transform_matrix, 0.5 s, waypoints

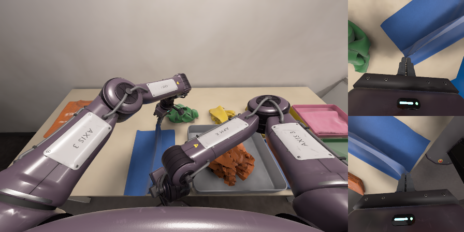R 238 64 110, 16 37 -91, -81 -48 -34, 2. L 565 75 109, -11 34 -93, -81 52 28, 2. Base. Head 0 50. Camera 132 -15 682, 64 1 -77, 0 -100 -1
right matrix: 0.563 -0.811 0.161 0.238 -0.795 -0.478 0.374 0.064 -0.227 -0.338 -0.913 0.110; gripper: 0.002
left matrix: -0.577 -0.809 -0.109 0.565 -0.787 0.515 0.340 0.075 -0.219 0.282 -0.934 0.109; gripper: 0.002
base: 0.000 0.000 0.000
head: 0.001 0.874

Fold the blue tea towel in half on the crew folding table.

right matrix: 0.590 -0.795 0.142 0.238 -0.785 -0.524 0.331 0.056 -0.188 -0.307 -0.933 0.098; gripper: 0.000
left matrix: -0.594 -0.800 -0.089 0.565 -0.780 0.546 0.305 0.065 -0.195 0.251 -0.948 0.097; gripper: 0.000
